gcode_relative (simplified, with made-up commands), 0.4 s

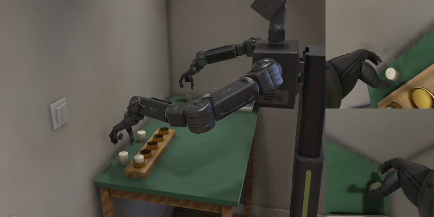R 568 -485 108, -1 1 -100, 96 -29 -1, 58, tips 13 4 105, 20 75 106, 5 75 105, -8 34 56, -18 33 50. L 624 298 102, 0 0 -100, -100 1 0, 59, tips 13 -3 105, 20 -75 105, 5 -75 105, -8 -34 55, -18 -33 50. Base. Camera -6 1525 749, 32 -88 -35, -94 -33 -5

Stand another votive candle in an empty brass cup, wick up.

T1 G91 G1 X0.9 Y-29.6 Z-16.2 A0.2 B-0.4 C-1.3 S58.2
T2 G91 G1 X5.0 Y-2.1 Z-10.8 A-0.3 B0.3 C0.5 S58.9
